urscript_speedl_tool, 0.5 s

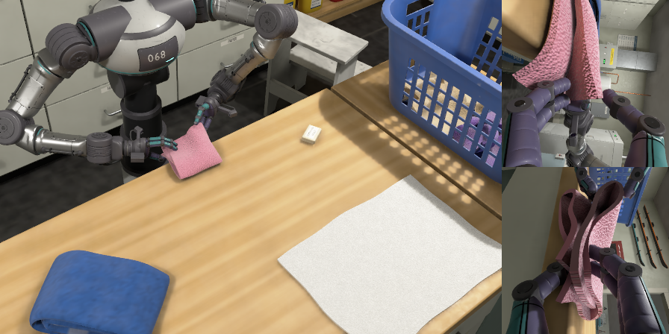R -133 1064 1109, 99 6 10, 6 -100 1, 8, tips 0 -14 96, 8 6 98, -8 6 98. L -76 1039 1165, -37 9 -92, -3 -100 -8, 24, tips 0 18 96, 8 -17 97, -8 -17 97. Camera 1076, 4 71 70, 100 -5 0

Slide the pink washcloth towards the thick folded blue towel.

speedl(in_tool([0.000, 0.000, 0.000, 0.00, 0.00, 0.00]), a=5) # right
rq_move(255) # right
set_thumb([0.000, 0.000, 0.000]) # right
set_index([0.000, 0.000, 0.000]) # right
set_middle([0.000, 0.000, 0.000]) # right
speedl(in_tool([0.027, 0.000, -0.059, 0.04, 0.00, 0.01]), a=5) # left
rq_move(181) # left
set_thumb([0.000, -0.002, 0.000]) # left
set_index([0.000, 0.000, 0.000]) # left
set_middle([0.000, 0.004, 0.000]) # left
